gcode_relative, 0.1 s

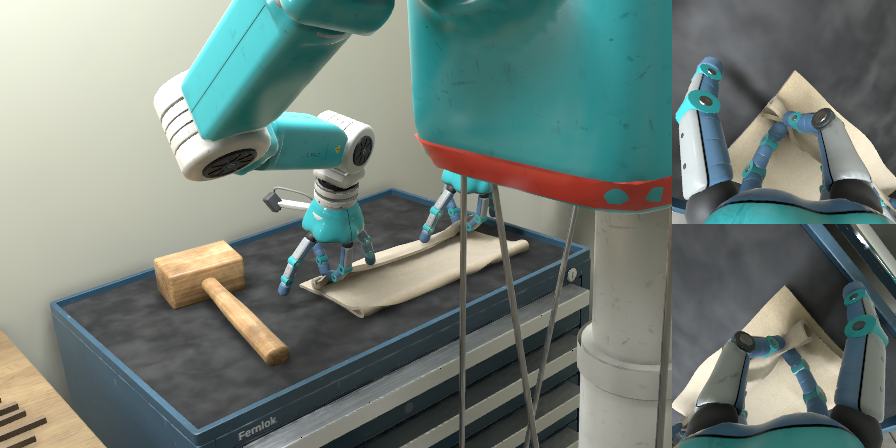R 463 -207 31, 26 -1 -97, -97 3 -26, 1, tips 0 -8 119, 75 0 122, 0 7 119, -76 0 121. L 469 56 31, 26 0 -96, 96 -4 26, 0, tips 0 8 120, 76 0 121, 0 -4 118, -75 0 122. Camera -422 676 516, 76 -55 -35, -61 -79 -8

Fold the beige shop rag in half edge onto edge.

T1 G91 G1 X-0.1 Y-0.3 Z-0.8 A0.0 B0.0 C0.0 S0.0
T2 G91 G1 X0.5 Y0.0 Z-0.4
